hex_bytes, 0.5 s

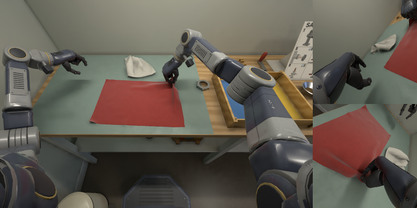R 89 525 515, 26 97 0, -96 26 -6, 0, tips 16 42 123, 16 54 125, 7 45 63, -10 43 56, -22 42 51. L -382 448 537, 20 94 28, -54 34 -77, 24, tips 15 -20 124, 15 -74 126, 7 -43 74, -10 -40 66, -21 -39 59. Base. Head 0 55. Camera 1431, 0 82 57, 100 0 0

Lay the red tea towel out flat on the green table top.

7E37B181EB6786E95BFFF800800800800800800800800800800800800800800800800800800800800800C01800800800800800800800800800800800800800800800800800800800800
